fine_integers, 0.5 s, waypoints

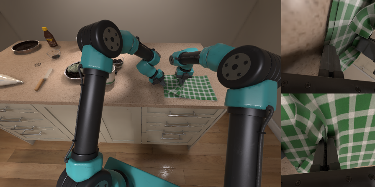R 702 -23 955, 2 -2 -100, 29 -96 2, 3. L 667 88 932, 21 -67 -71, 21 -68 71, 0. Camera 44 27 1500, 63 23 -74, 35 -94 0
70216,-2287,95513,30845,4610,233,325,66710,8847,93247,23355,3496,1490,0

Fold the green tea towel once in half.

70837,-4297,99691,30853,4590,219,463,66710,8838,93020,23391,3496,1484,0
